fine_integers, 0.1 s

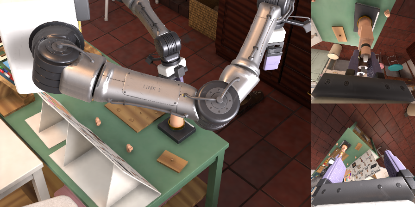R 591 -122 560, 0 0 -100, 0 -100 0, 94. L 393 148 227, 14 -21 -97, 82 57 0, 22. Camera 157 -1083 1350, 9 71 -69, 99 -14 -2
59058,-12168,55988,31413,-2,9,9400,39348,14820,22706,13561,25773,-1763,2216

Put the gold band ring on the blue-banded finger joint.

59047,-12176,55973,31412,5,6,9400,39345,14821,22005,13525,25740,-1806,104
